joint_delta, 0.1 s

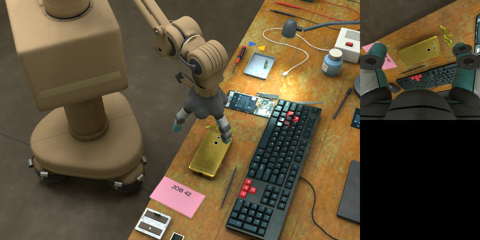R joints 70 55 121 0 90 -62, 267 -644 126, 0 0 -100, 99 -13 0, 129, tips 0 -75 120, 65 37 120, -65 37 120. Torso joints 59. Camera -65 -1401 1080, 21 62 -75, 94 -35 -2

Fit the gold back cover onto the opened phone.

R501532488500500584501t500500500i500501500m500501500
